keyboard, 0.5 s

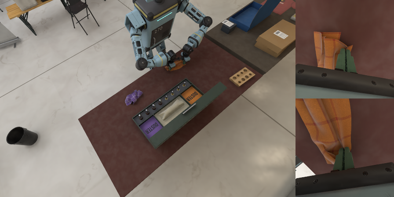R 134 1215 960, -1 100 2, 41 2 -91, 2. L 289 1216 1027, -1 100 1, 38 1 -93, 2. Base. Camera 2036, -8 89 45, 100 9 0

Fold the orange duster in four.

R> d5 r65 s7 k1 q3 x2 L> a1 r63 w1 q4 x2
